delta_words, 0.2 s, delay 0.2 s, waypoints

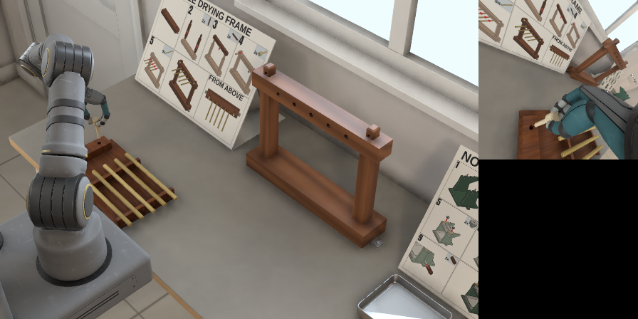R -373 1175 1464, 1 100 1, 100 -1 -5, 10, tips 13 26 104, 18 50 105, 4 46 105. Base. Camera 1280, -1 67 75, 100 2 0

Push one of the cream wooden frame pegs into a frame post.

R right 34 up 35 near 12 tipaway 9 cw 4 tipright 4 close 10t501513496i499490496m499497499 B500499500
